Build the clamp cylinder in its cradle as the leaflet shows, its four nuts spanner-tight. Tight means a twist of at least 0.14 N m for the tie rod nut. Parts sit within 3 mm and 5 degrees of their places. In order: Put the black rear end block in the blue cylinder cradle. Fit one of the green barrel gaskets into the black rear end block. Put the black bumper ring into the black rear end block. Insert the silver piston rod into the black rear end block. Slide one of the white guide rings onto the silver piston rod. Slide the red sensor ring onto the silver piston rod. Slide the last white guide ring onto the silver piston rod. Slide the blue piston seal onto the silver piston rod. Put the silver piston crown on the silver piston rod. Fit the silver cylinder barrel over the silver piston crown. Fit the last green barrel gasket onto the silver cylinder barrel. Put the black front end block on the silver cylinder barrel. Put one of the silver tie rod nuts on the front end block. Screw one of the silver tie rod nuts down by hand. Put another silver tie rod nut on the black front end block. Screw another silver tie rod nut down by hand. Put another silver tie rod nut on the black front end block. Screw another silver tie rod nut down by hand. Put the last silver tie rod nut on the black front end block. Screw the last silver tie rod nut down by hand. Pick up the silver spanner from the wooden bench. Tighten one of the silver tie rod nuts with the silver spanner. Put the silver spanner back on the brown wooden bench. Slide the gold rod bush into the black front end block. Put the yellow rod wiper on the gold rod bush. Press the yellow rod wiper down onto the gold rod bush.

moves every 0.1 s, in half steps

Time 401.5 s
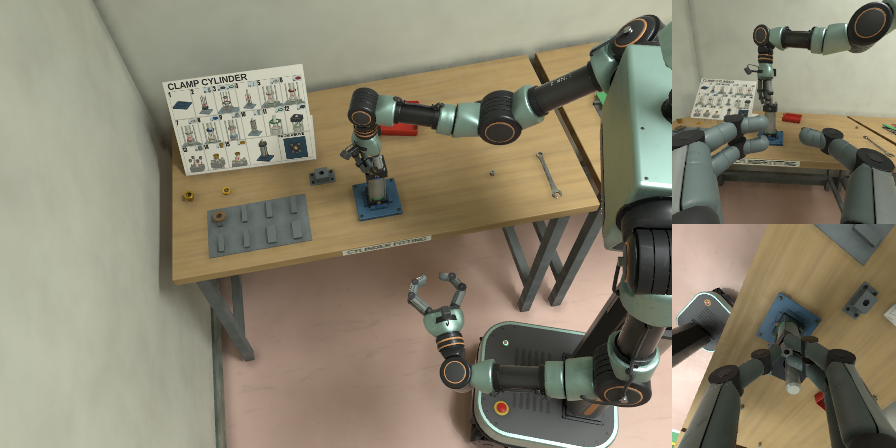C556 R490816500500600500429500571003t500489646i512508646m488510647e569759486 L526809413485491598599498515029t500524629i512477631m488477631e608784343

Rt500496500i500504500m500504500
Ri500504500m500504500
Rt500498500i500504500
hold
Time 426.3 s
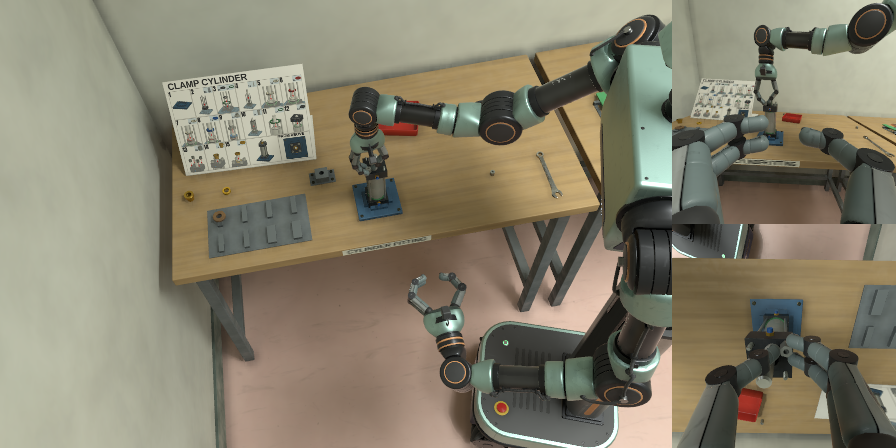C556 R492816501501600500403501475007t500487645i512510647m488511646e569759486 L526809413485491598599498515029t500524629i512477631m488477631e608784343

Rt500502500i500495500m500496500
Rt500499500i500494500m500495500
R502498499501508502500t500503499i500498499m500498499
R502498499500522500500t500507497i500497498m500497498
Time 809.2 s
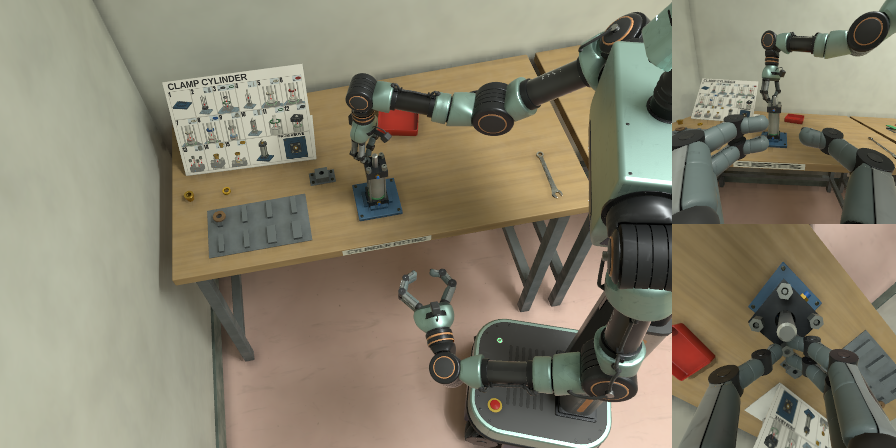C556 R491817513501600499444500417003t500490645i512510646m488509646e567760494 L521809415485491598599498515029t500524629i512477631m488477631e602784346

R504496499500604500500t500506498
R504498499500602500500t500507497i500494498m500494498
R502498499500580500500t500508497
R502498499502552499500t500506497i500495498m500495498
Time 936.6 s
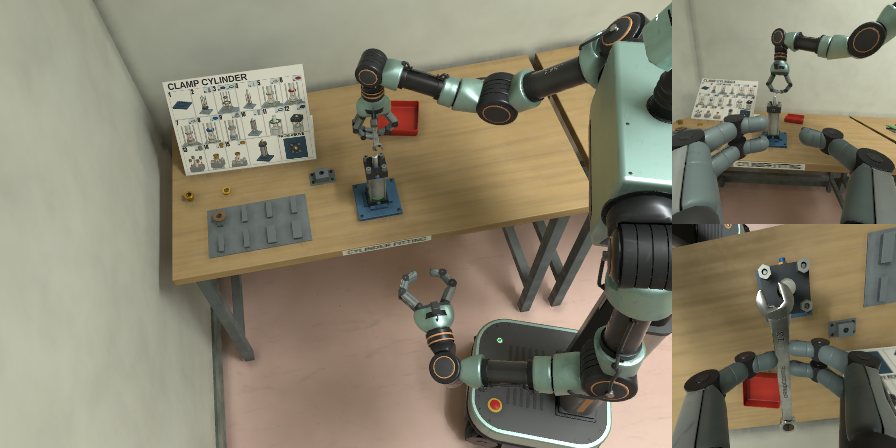C556 R496810523500600494401500490009t500486629i512511631m488511630e572761503 L521809416485491598599498515029t500524629i512477631m488477631e602784346

R484496491500470500500
R483496489500468500500
R483496489501468502500
R482494491501470502500
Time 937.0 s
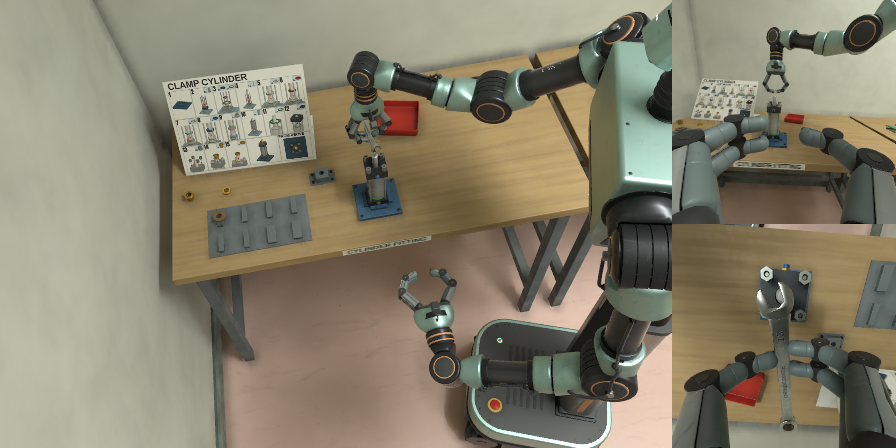C556 R492810521502600494405500467009t500486629i512511631m488511630e567758502 L521809415485491598599498515029t500524629i512477631m488477631e602784346

R483494493500470500500
R484496491500470500500
R484496491500468500500
R484496491501470502500
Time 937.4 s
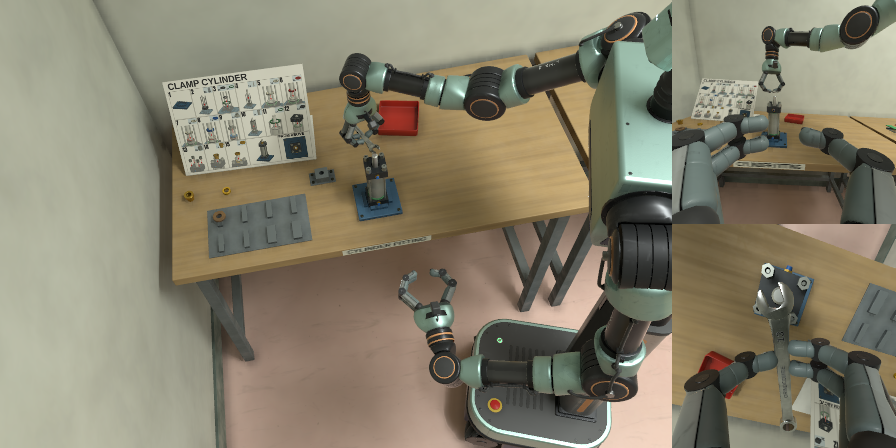C556 R489810520503600495415500447009t500486629i512511631m488511630e563753500 L521809415485491598599498515029t500524629i512477631m488477631e602784346

R487496494501474502500
R492498494500480500500
R494496496500486500500
R497494497500488500500
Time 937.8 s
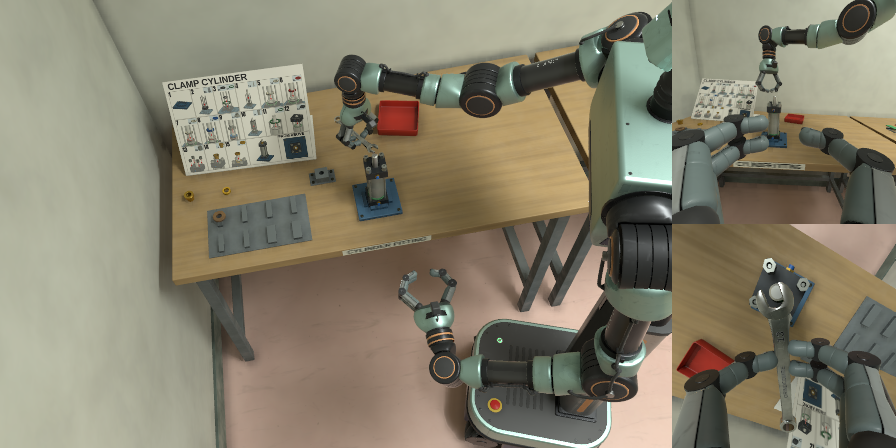C556 R486809519504600495422500437009t500486629i512511631m488511630e560750500 L521809415485491598599498515029t500524629i512477631m488477631e602784346

R501496497
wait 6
R504496499
hold
hold
hold
hold
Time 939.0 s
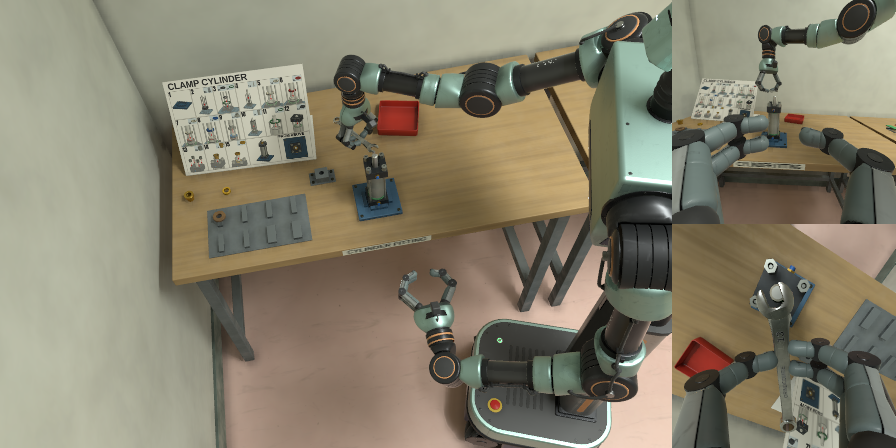C556 R486809519504600495424500435009t500486629i512511631m488511630e560750499 L521809415485491598599498515029t500524629i512477631m488477631e602784346

R504496499e498504501 L502496499e499506498
Re498512501 Le503514497
Re498518501 Le504520494
Re496522501 Le506526494
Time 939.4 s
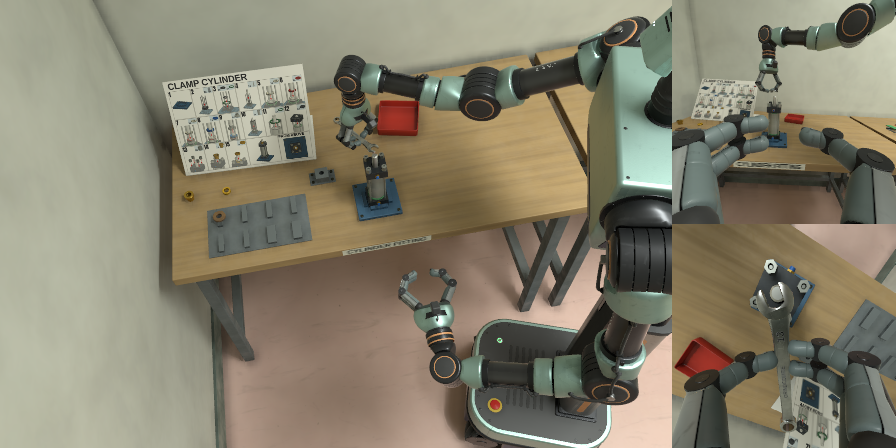C556 R486809519504600495424500435009t500486629i512511631m488511630e560752499 L521809415485491598599498515029t500524629i512477631m488477631e603786345

Re496526501 Le506530492
Re494530502 Le507534489
Re494532502 Le507538489
Re494532502 Le504538488
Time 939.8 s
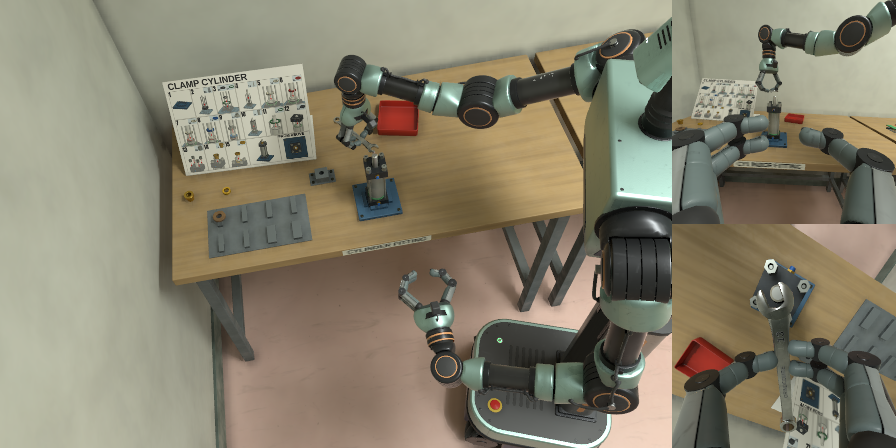C556 R486809519504600495424500435009t500486629i512511631m488511630e560759500 L521809415485491598599498515029t500524629i512477631m488477631e605793342

Re492530503 Le504540488
Re492528503 Le502538489
Re492526503 Le502536489
Re492522503 Le501532491
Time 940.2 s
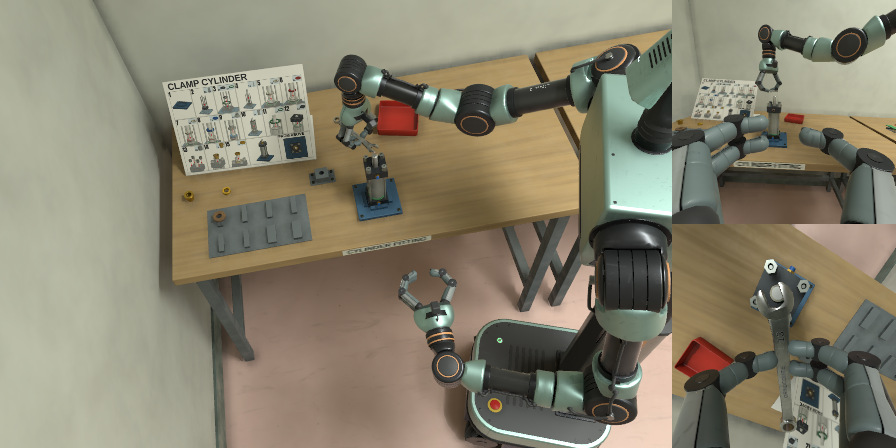C556 R486809519504600495424500435009t500486629i512511631m488511630e559767500 L521809415485491598599498515029t500524629i512477631m488477631e606801339

Rm500493497e492518503 Le499528492
Re494514502 L502500499e498524494
Le497518497
R502500499
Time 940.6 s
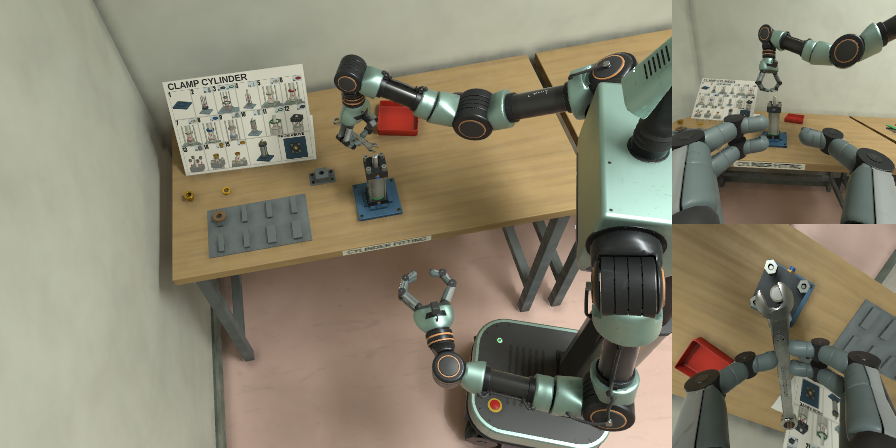C556 R486809519504600495424500435009t500486629i512511631m488512631e558771500 L521809415485491598599498515029t500524629i512477631m488477631e606806338

hold
hold
hold
R503498497500496500500
R502498495500490500500
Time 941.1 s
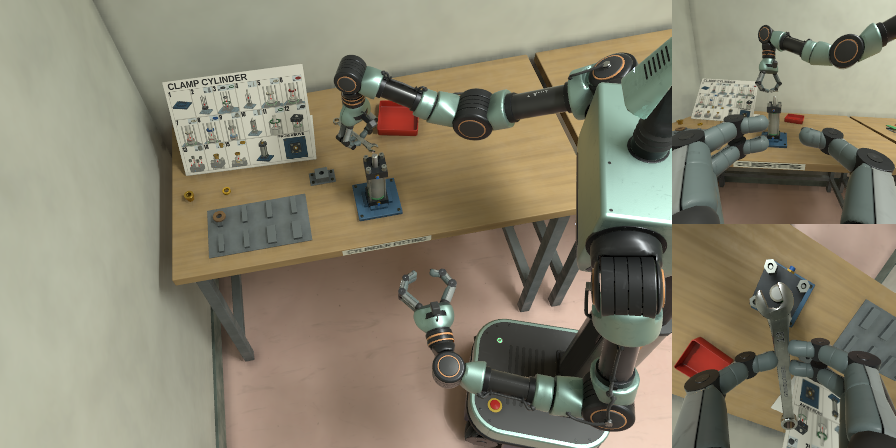C556 R486809519504600495425500434009t500486629i512511631m488512631e558770500 L521809415485491598599498515029t500524629i512477631m488477631e606806338

R500498489501484502500
R497498486501480502500
R496500482501476502500
R494498483501472502500
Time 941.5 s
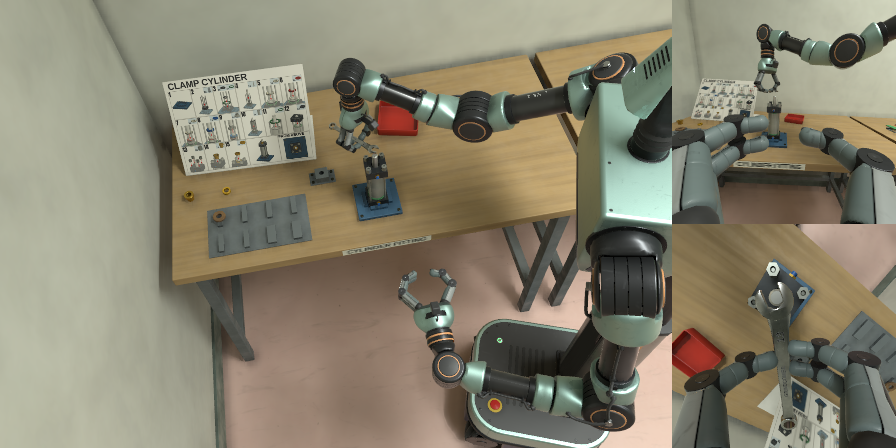C556 R485809516504600496435499424009t500486629i512511631m488512631e557771499 L521809415485491598599498515029t500524629i512477631m488477631e606806338

R497500480501468502500
R497498480501468502500
R498500477501468502500
R497498478501468502500
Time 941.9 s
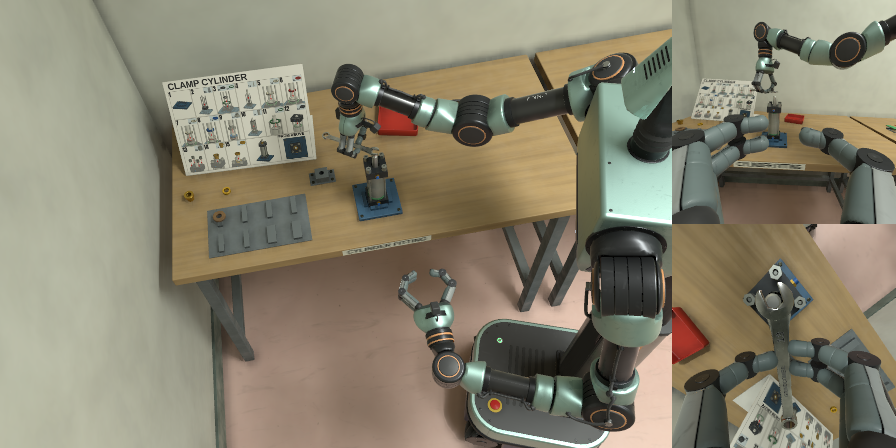C556 R484810513503600497451499413009t500486629i512511631m488512631e557771496 L521809415485491598599498515029t500524629i512477631m488477631e606806338

R496498476501468502500
R495496479501468502500
R495496479501468504500
R495498479501468504500
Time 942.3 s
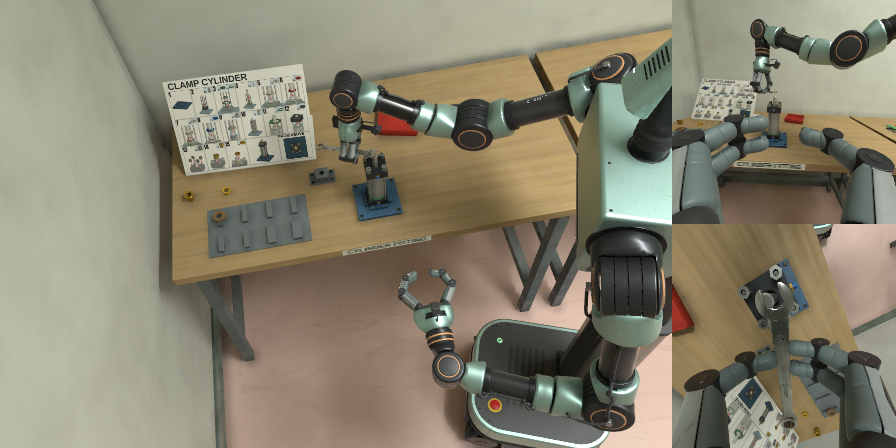C556 R483810509503600498473499404009t500486629i512511631m488512631e556771492 L521809415485491598599498515029t500524629i512477631m488477631e606806338

R496500476501468502500
R497498478501468502500
R495496479501468502500
R497498478501468502500
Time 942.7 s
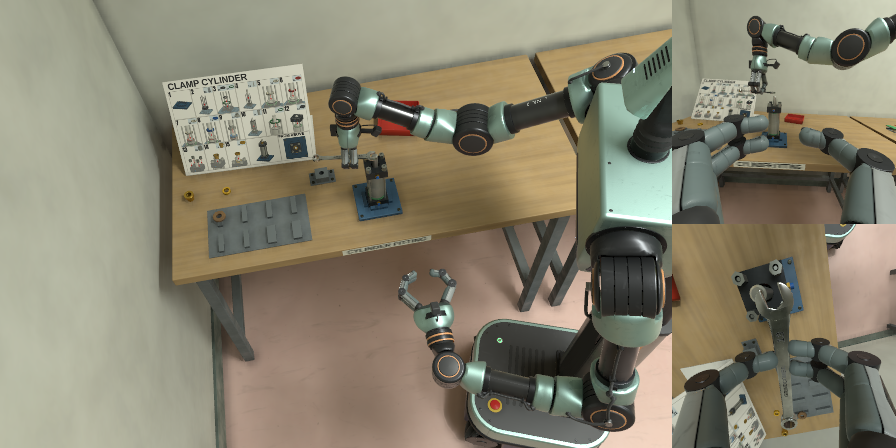C556 R481810504501600500497500400009t500486629i512511631m488512631e556771489 L521809415485491598599498515029t500524629i512477631m488477631e606806338

R498498477501466502500m500492495
R498500477501468502500
R498502477501468502500
R499504479501468502500
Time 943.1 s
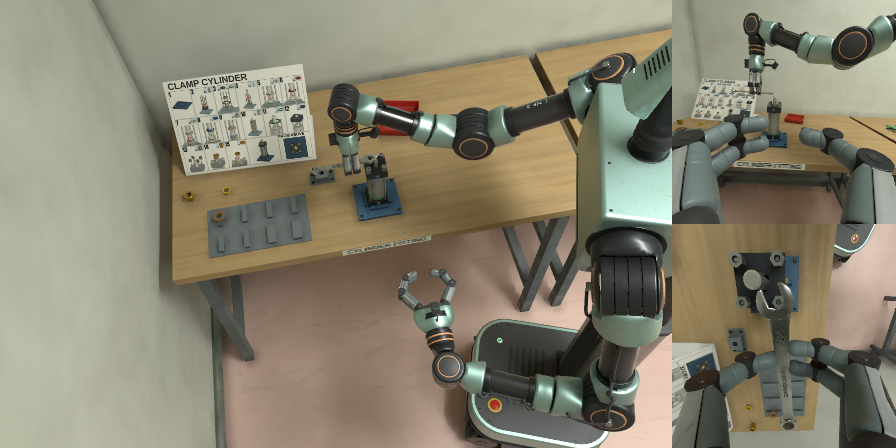C556 R479810499500600500524500403009t500486629i512511631m488511630e555772486 L521809415485491598599498515029t500524629i512477631m488477631e606806338

R502508482501468502500
R507512483500468500500
R509518484500468500500
R508518487500470500500
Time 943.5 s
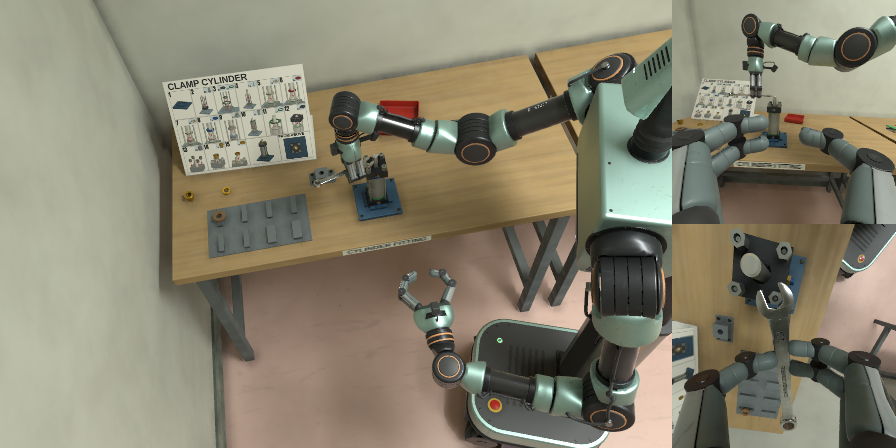C556 R480813496500600500546501411009t500486629i512511631m488511630e556774484 L521809415485491598599498515029t500524629i512477631m488477631e606806338

R508520493500480500500
R508522497500490500500
R506518500
R505512502
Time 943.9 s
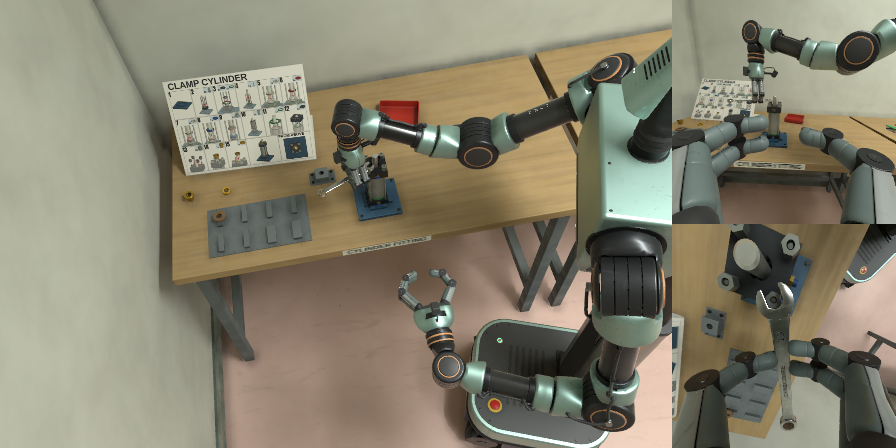C556 R480818495500600500554500416009t500486629i512511631m488511630e558776483 L521809415485491598599498515029t500524629i512477631m488477631e606806338

R503506503
hold
hold
hold
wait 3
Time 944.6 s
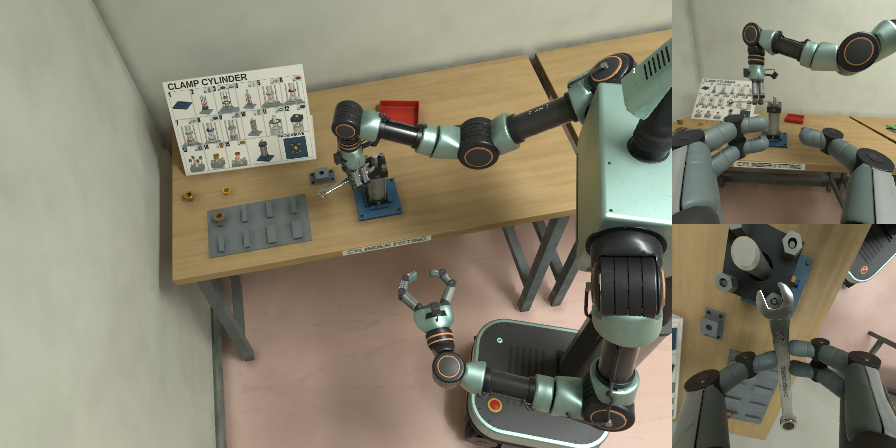C556 R480819495500600500554501416009t500486629i512511631m488511630e558776483 L521809415485491598599498515029t500524629i512477631m488477631e606806338

R504498499500502500500
R502500499500504500500
R501500502500508500500
R498498505500512500500
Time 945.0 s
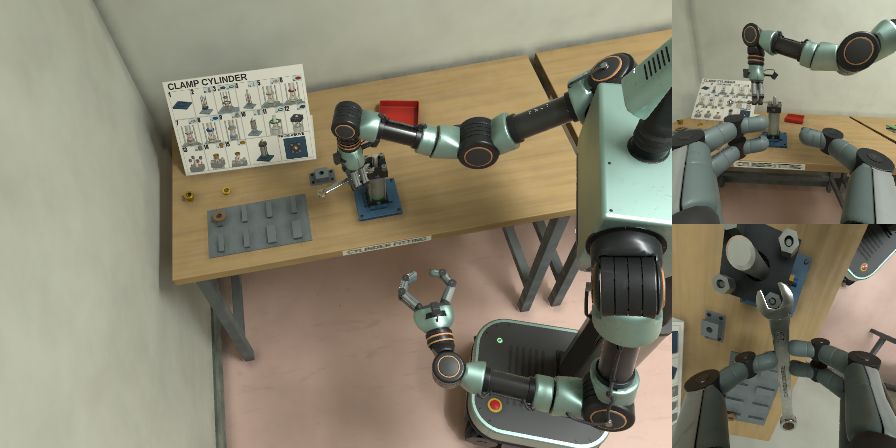C556 R480819495500600501550500414009t500486629i512511631m488511630e558776483 L521809415485491598599498515029t500524629i512477631m488477631e606806338

R498498505500514500500
R496498506500514500500
R496498508499514498500
R498498507499514498500
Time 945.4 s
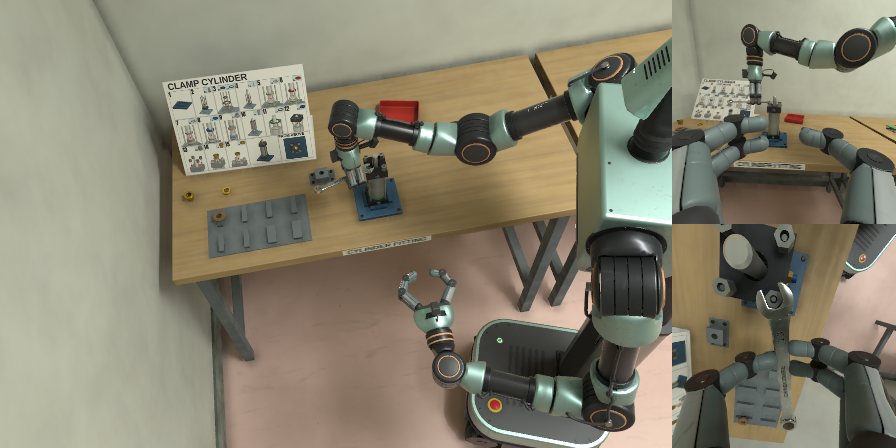C556 R479820496501600500541500409009t500486629i512511631m488511630e556774484 L521809415485491598599498515029t500524629i512477631m488477631e606806338

R499498504500510500500
R499498503500506500500
R501498502500504500500
hold
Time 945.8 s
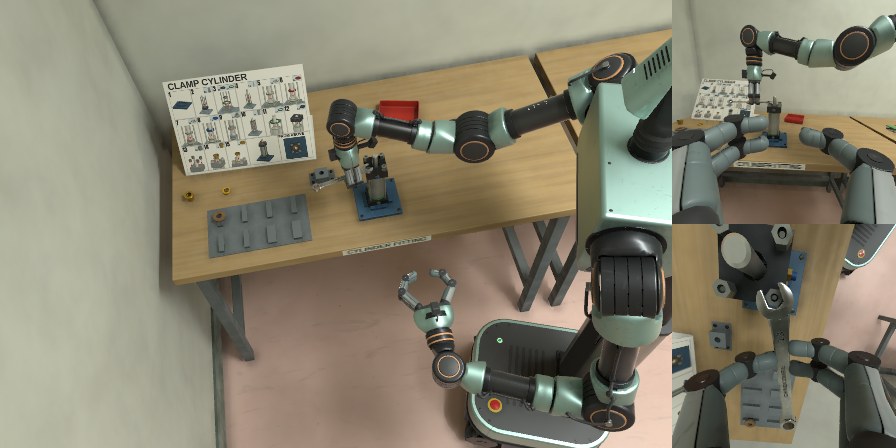C556 R478820497502600500537500407009t500486629i512511631m488511630e556772485 L521809415485491598599498515029t500524629i512477631m488477631e606806338

R504498499
hold
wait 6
R503500501
hold
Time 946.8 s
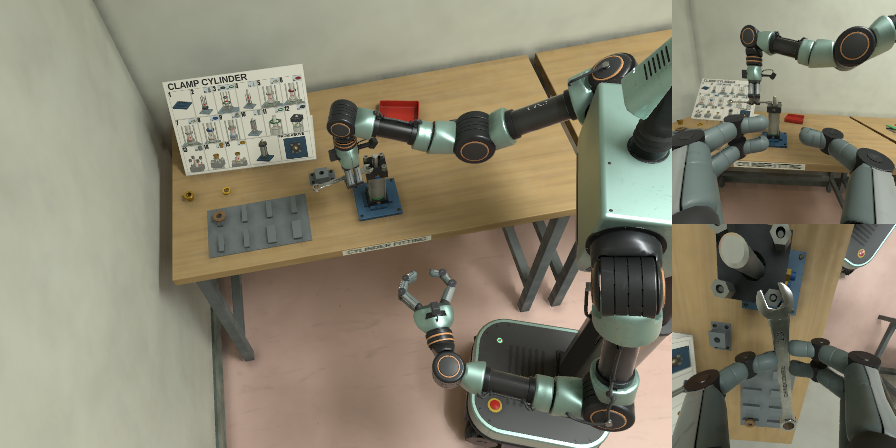C556 R478820497501600500537500407009t500486629i512511631m488511630e556773485 L521809415485491598599498515029t500524629i512477631m488477631e606806338

R503502501
hold
R503502501
R503502501
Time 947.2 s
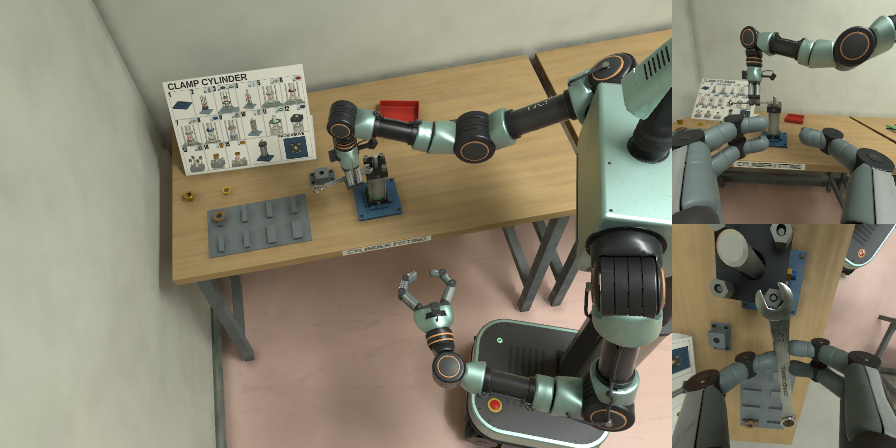C556 R478821497501600500537500407009t500486629i512511630m488511630e556773485 L521809415485491598599498515029t500524629i512477631m488477631e606806338

R503504501
hold
hold
hold
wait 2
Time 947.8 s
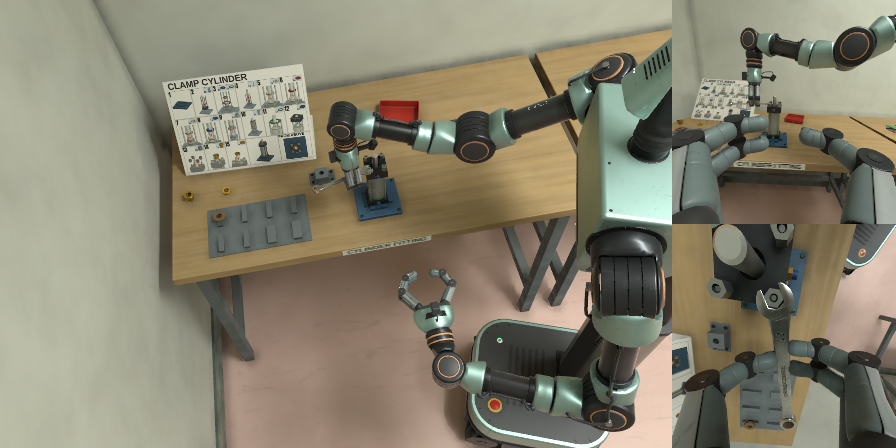C556 R478822497501600500537500407009t500486629i512511630m488511630e556773485 L521809415485491598599498515029t500524629i512477631m488477631e606806338

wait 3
R502498499500502500500
R502496499500506500500
R501496502500508500500
R501496504501512502500
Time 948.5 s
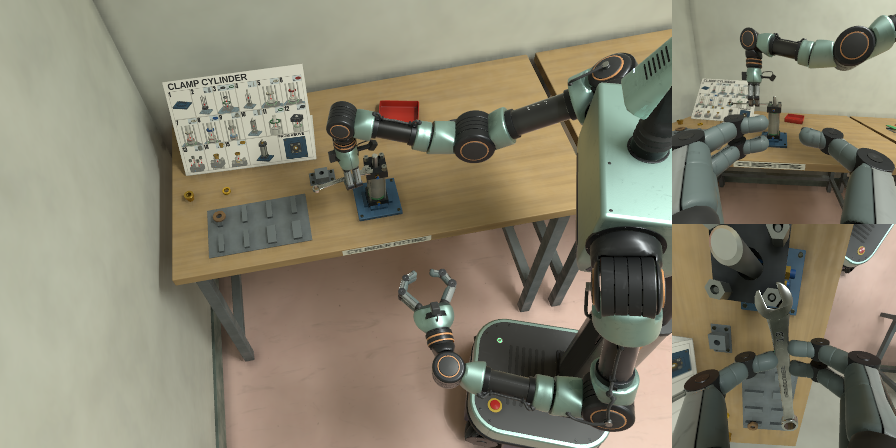C556 R478822497502600500534500406009t500486629i512511630m488511630e555772485 L521809415485491598599498515029t500524629i512477631m488477631e606806338

R502496506501514502500
R500496506500514500500
R501498508500512500500
R501498508500512500500
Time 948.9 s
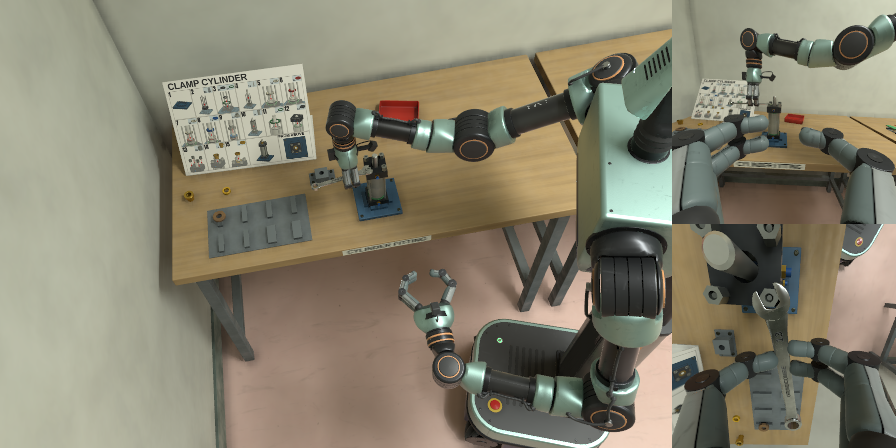C556 R478822498501600500525500403009t500486629i512511630m488512630e555772485 L521809415485491598599498515029t500524629i512477631m488477631e606806338

R501496510500514500500
R501494510500514500500
R501496508501510502500
R502496506501508502500
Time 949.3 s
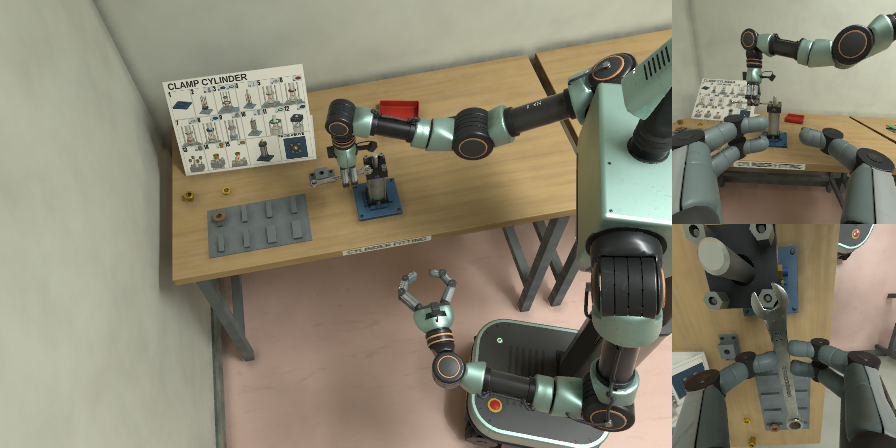C556 R478821499501600500517500401009t500486629i512511630m488513630e555771486 L521809415485491598599498515029t500524629i512477631m488477631e606806338

R502496506500506500500
R502496506500504500500
R502496506500504500500
R502496506500506500500
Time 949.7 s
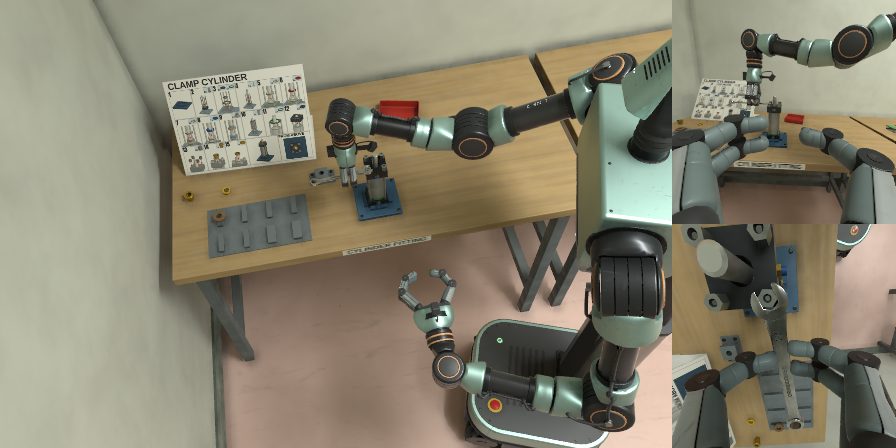C556 R478821499502600500514500401009t500486629i512511630m488513630e555771486 L521809415485491598599498515029t500524629i512477631m488477631e606806338

R502496506500506500500
R502496506501506502500
Ri500493496m500490496
R502496506500506500500
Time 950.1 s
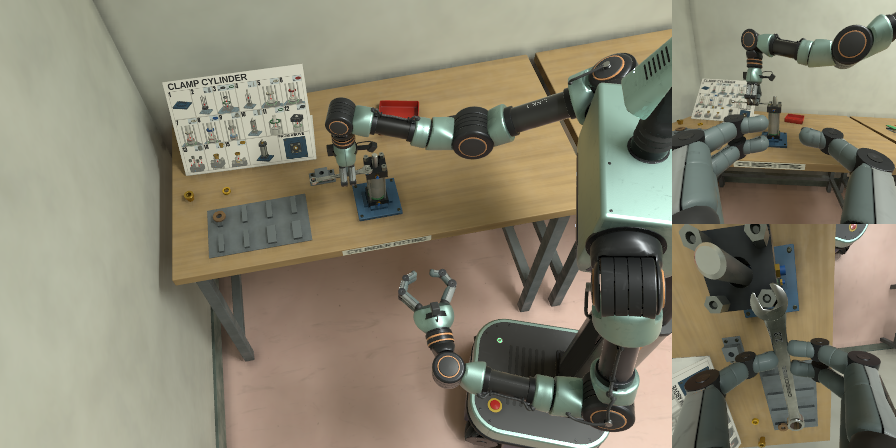C556 R478821499501600500510500401009t500486629i512511630m488513631e555771487 L521809415485491598599498515029t500524629i512477631m488477631e606806338

R502496506500506500500
R502496506500506500500
hold
R502496506500504500500
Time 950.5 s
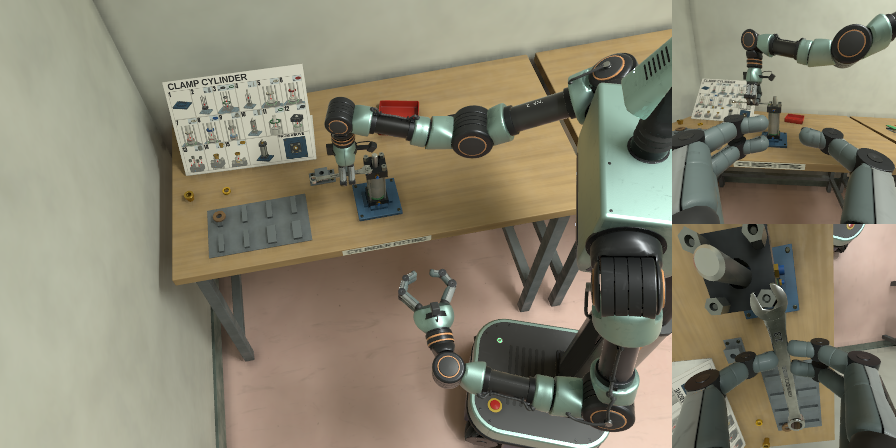C556 R477821500502600500507499400009t500486629i512511630m488513631e555770487 L521809415485491598599498515029t500524629i512477631m488477631e606806338

R503496508501506502500
R503496508501506502500
R504498505500506500500
R504498505500506500500
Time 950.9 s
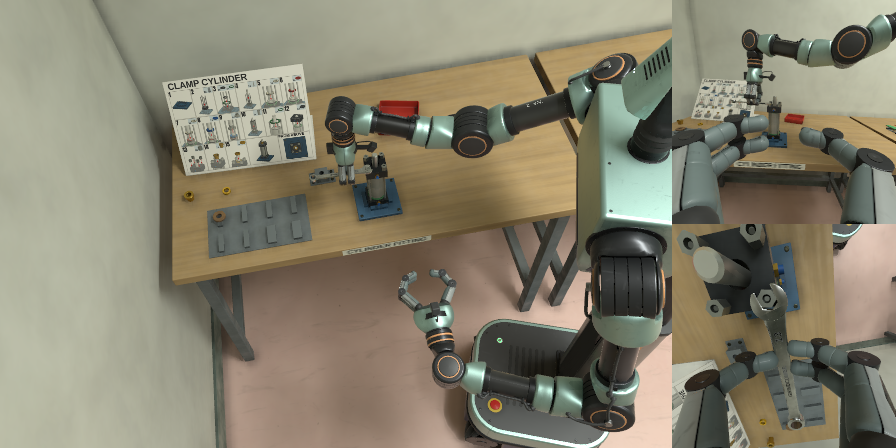C556 R477821500501600500504500400009t500486629i512511630m488513631e555771487 L521809415485491598599498515029t500524629i512477631m488477631e606806338

R503498508502506499500
R503498508502506499500
R504496505500504500500
R504496505
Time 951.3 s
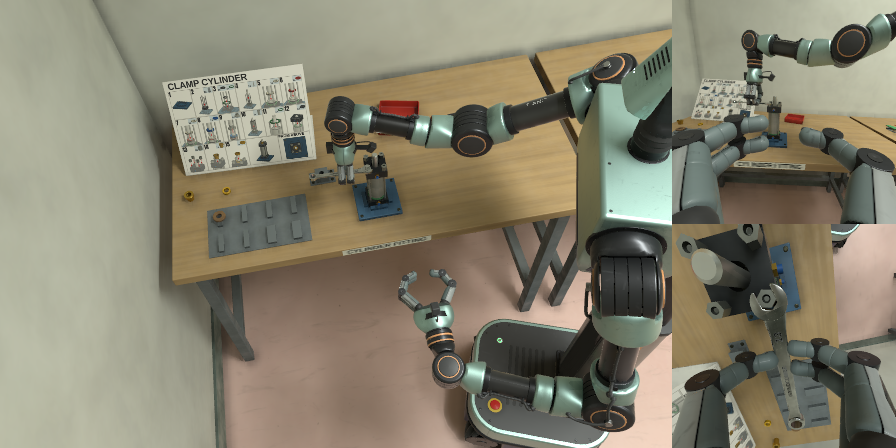C556 R477821501502600500500500400009t500486629i512511630m488513631e555770488 L521809415485491598599498515029t500524629i512477631m488477631e606806338

hold
hold
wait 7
Ri500493497m500489494
R503496503500498500500
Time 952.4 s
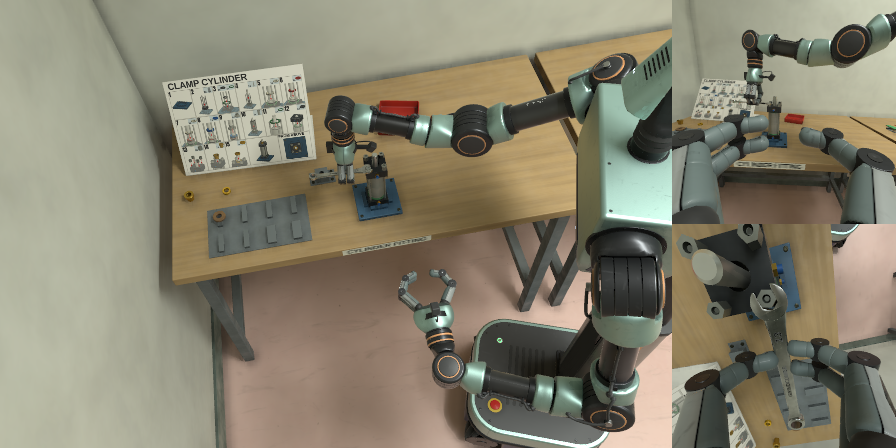C556 R477821501501600500500500400009t500486629i512511630m488513631e555770488 L521809415485491598599498515029t500524629i512477631m488477631e606806338

R504496501500494500500
R504498501500490500500
R506498498500488500500
R506498498500488500500
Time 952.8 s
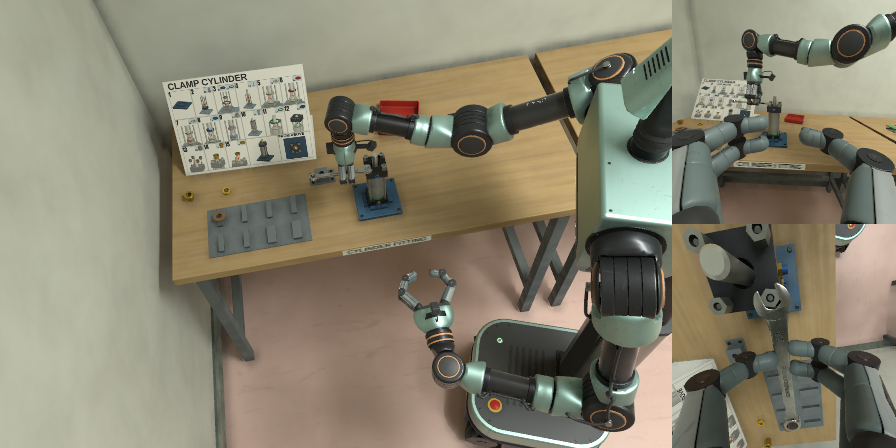C556 R477821501502600500508500400009t500486629i512511631m488512630e555770488 L521809415485491598599498515029t500524629i512477631m488477631e606806338

R506498498501488502500
R506498500501490502500
R506498500500492500500
hold
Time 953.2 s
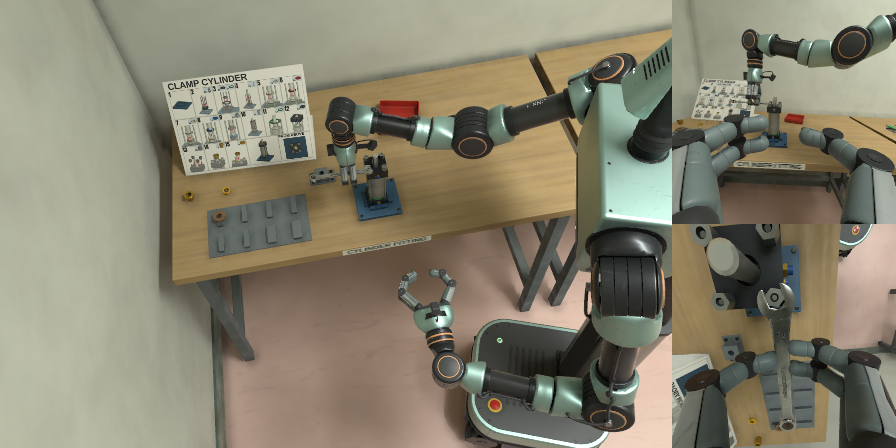C556 R478821500501600500514500401009t500486629i512512631m488511630e555771487 L521809415485491598599498515029t500524629i512477631m488477631e606806338

R504498501500498500500t500510494m500492496
hold
hold
hold
hold
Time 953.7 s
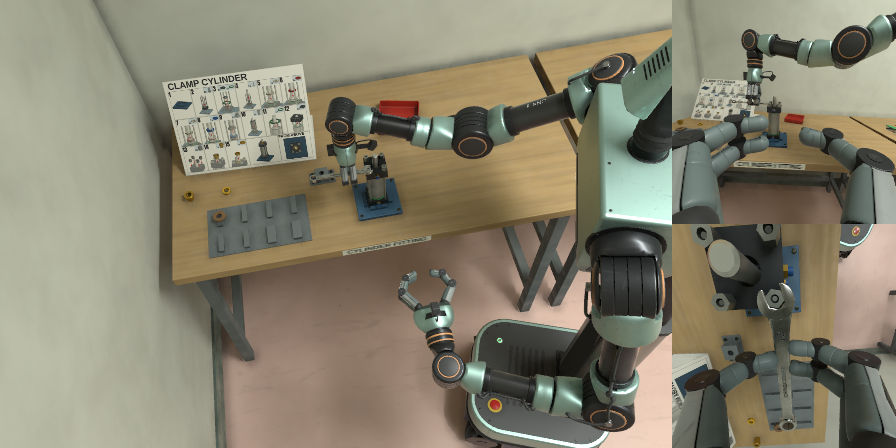C556 R478821500501600500515500401009t500486629i512512631m488511630e555771487 L521809415485491598599498515029t500524629i512477631m488477631e606806338

R504498499500496500500
R503498497
R502496495500494500500
R501496497
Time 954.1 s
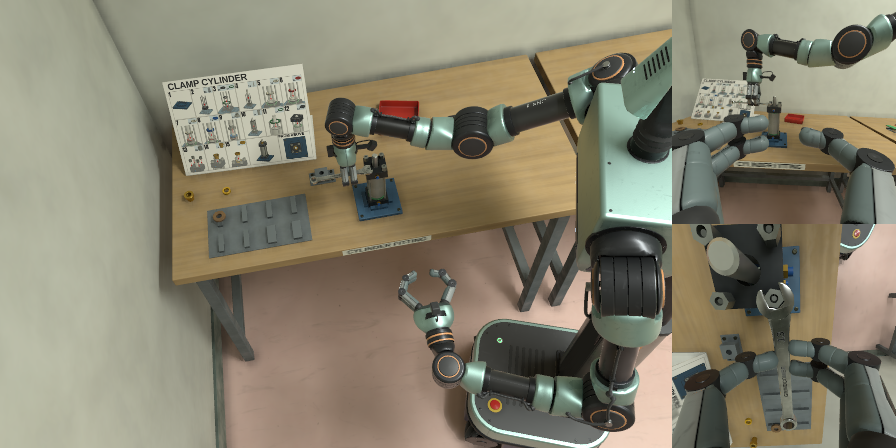C556 R478821500502600500518500402009t500486629i512512631m488512631e555771487 L521809415485491598599498515029t500524629i512477631m488477631e606806338

R501494497501496502500
R501494497
R502492499
R500488500
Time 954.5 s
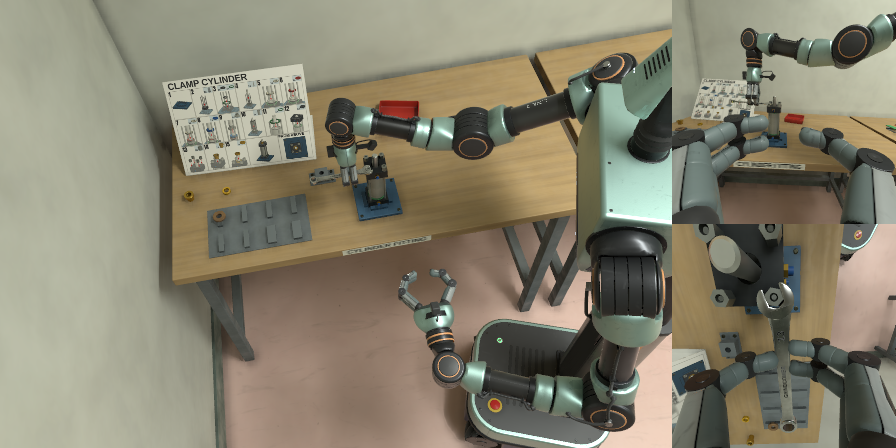C556 R477821499501600500519500402009t500486629i512512631m488512631e555771486 L521809415485491598599498515029t500524629i512477631m488477631e606806338

R500486500
R500486500
R503484501
R504482501500502500500
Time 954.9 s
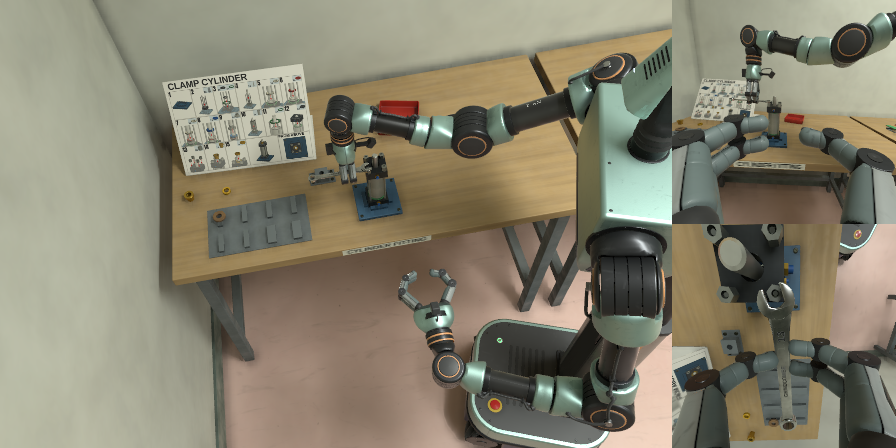C556 R477818499501600500519500402009t500486629i512512631m488512631e554770486 L521809415485491598599498515029t500524629i512477631m488477631e606806338

R505484502500506500500
R504486505500510500500 L504498501
R503484509500518500500
R502480512500526500500
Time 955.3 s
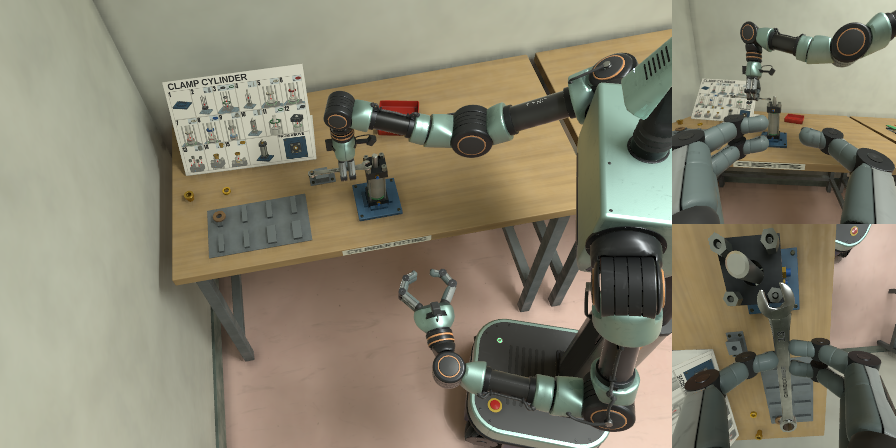C556 R477816500501600500514500401009t500486629i512512631m488512631e554770487 L521809415485491598599498515029t500524629i512477631m488477631e606806338

R503478514500530500500
R505478515498530501500
R506482517498530501500
R505486520499528498500
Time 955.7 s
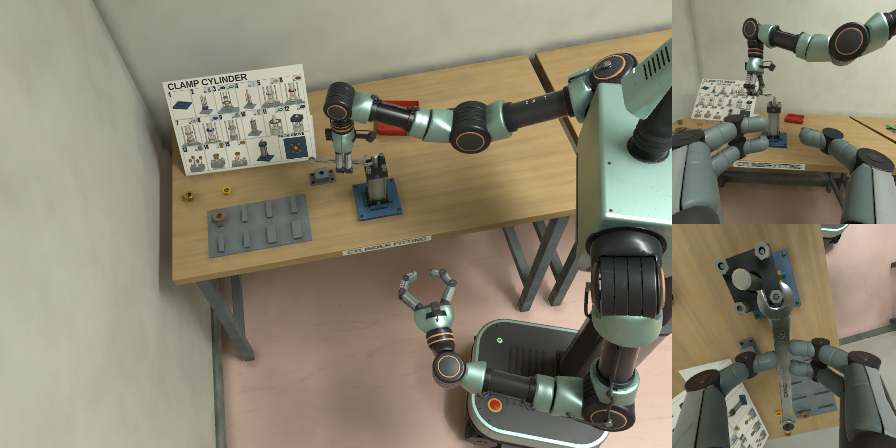C556 R478812503501600500493500400009t500486629i512512631m488512631e554768489 L521809415485491598599498515029t500524629i512477631m488477631e606806338

R506492523500528500500t500509494i500491495
R507496527500530500500
R508498529500530500500
R509498531500530500500
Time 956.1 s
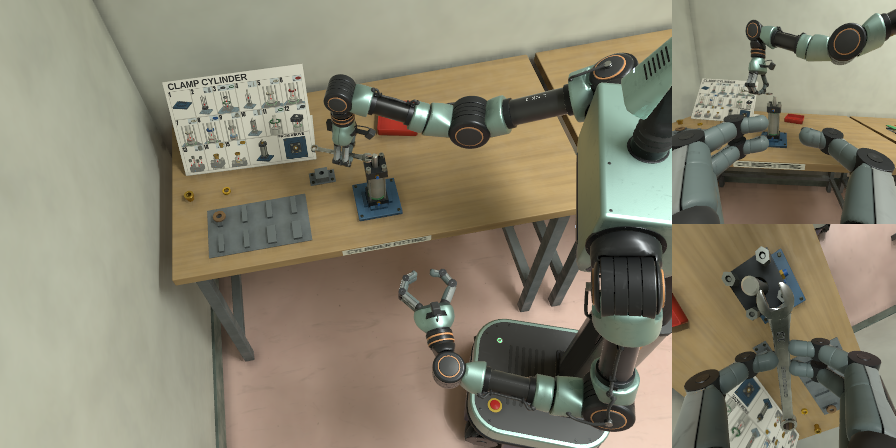C556 R478811508502600499469500405009t500486629i512512631m488512631e554767492 L521809415485491598599498515029t500524629i512477631m488477631e606806338

R510498528500530500500
R510498528500530500500
R510496528501530502500
R509496531501530502500
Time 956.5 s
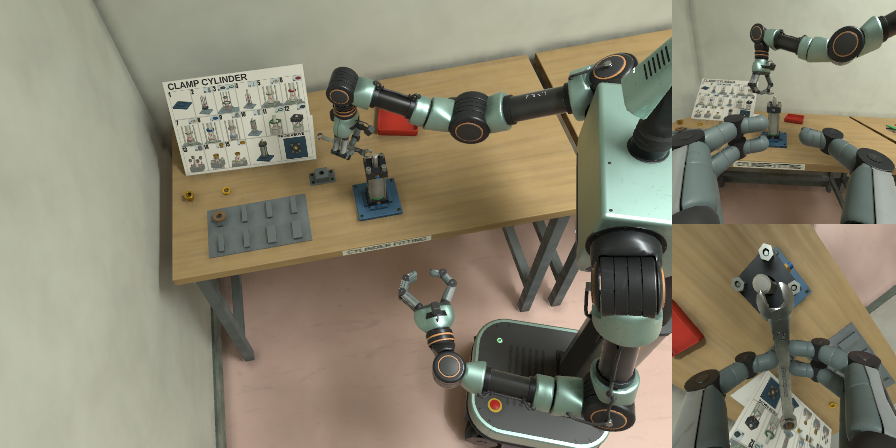C556 R480811513501600499451500413009t500486629i512512631m488512631e555768496 L521809415485491598599498515029t500524629i512477631m488477631e606806338

R508498529500530500500
R507500532500530500500
R505508526500524500500
R505516520500518500500
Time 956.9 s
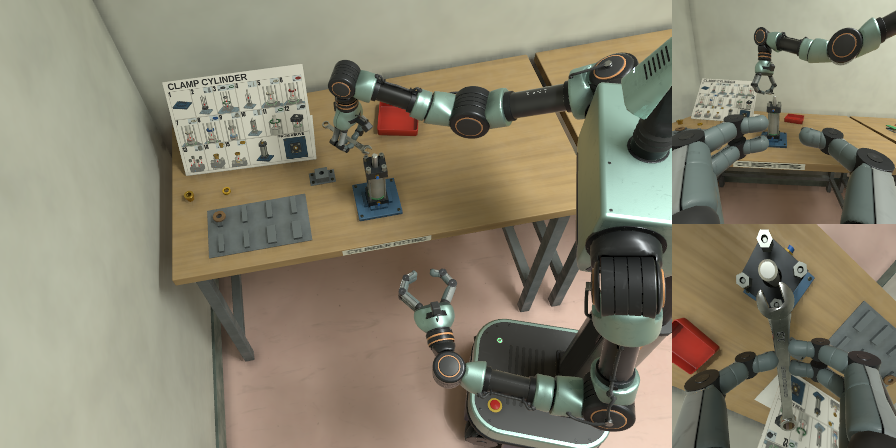C556 R481812520501600499432500427009t500486629i512512631m488512631e555767500 L521809415485491598599498515029t500524629i512477631m488477631e606806338

R504524511500510500500
R503526508500506500500
R503522501
R502514499
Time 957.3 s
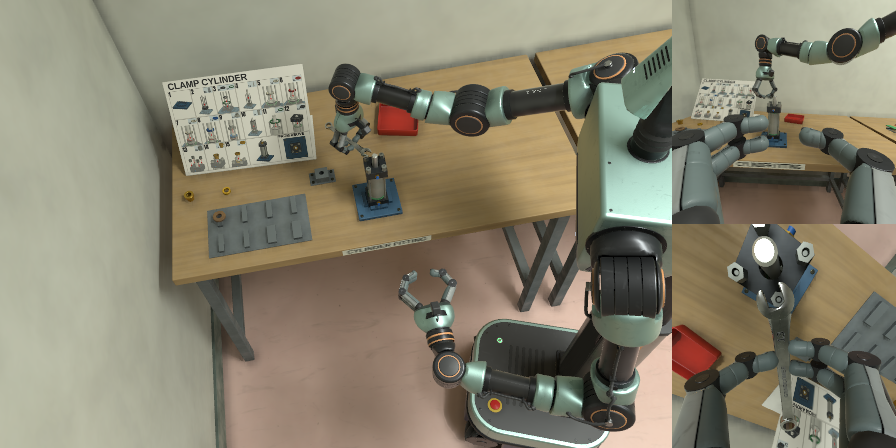C556 R481817522501600498428500431009t500486629i512512631m488512631e556767500 L521809415485491598599498515029t500524629i512477631m488477631e606806338

hold
R502500499
R504498499
hold
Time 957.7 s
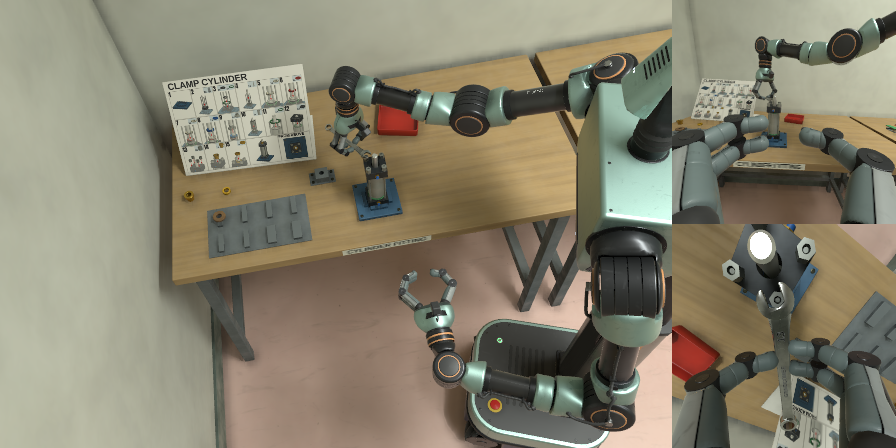C556 R481819522501600499428500430009t500486629i512512631m488512631e556767500 L521809415485491598599498515029t500524629i512477631m488477631e606806338

hold
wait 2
R502496499
R500498500499498503500
R499498498
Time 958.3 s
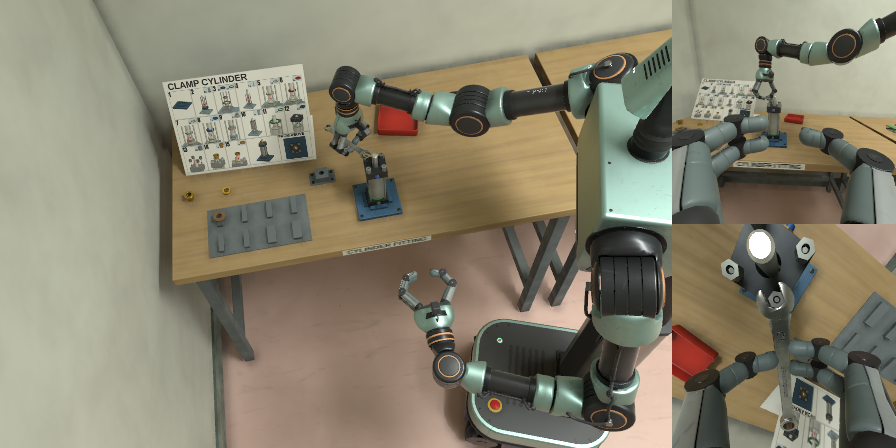C556 R480819522500600498429499430009t500486629i512512631m488512631e556767500 L521809415485491598599498515029t500524629i512477631m488477631e606806338

R501500497499498503500
R501498497498498505500
R502500499498496505500
R502500499497496503500
